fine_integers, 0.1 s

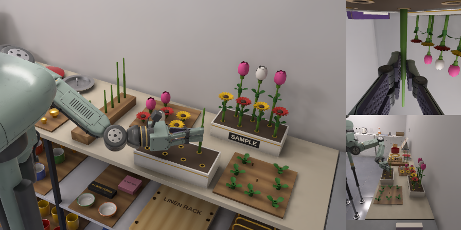R 635 -330 133, 50 -87 0, 87 50 0, 8. Base. Camera -257 -557 799, 79 27 -55, 35 -94 4
63453,-32958,13284,8133,14099,-8185,786,0,0,0

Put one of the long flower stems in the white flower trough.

63452,-32948,13168,8139,14123,-8192,2406,0,0,0
